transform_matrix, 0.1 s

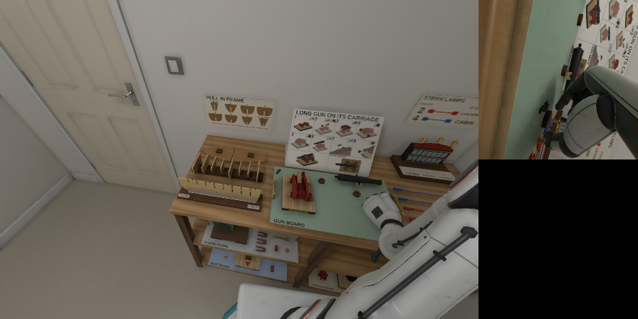R 534 -393 819, 43 -77 -47, 87 50 -2, 30, tips 21 31 177, 21 102 178, 9 62 105, -14 57 94, -31 56 85. Base. Camera 23 165 1538, 71 9 -70, 13 -99 0
matrix: -0.249 0.867 0.432 0.534 0.403 0.499 -0.767 -0.393 -0.881 -0.017 -0.474 0.819; gripper: 0.030; thumb: 0.021 0.031 0.177; index: 0.021 0.102 0.178; middle: 0.009 0.062 0.105; ring: -0.014 0.057 0.094; little: -0.031 0.056 0.085
base: 0.000 0.000 0.000

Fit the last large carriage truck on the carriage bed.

matrix: -0.249 0.866 0.434 0.537 0.401 0.500 -0.768 -0.398 -0.882 -0.017 -0.471 0.807; gripper: 0.029; thumb: 0.022 0.032 0.177; little: -0.030 0.056 0.084
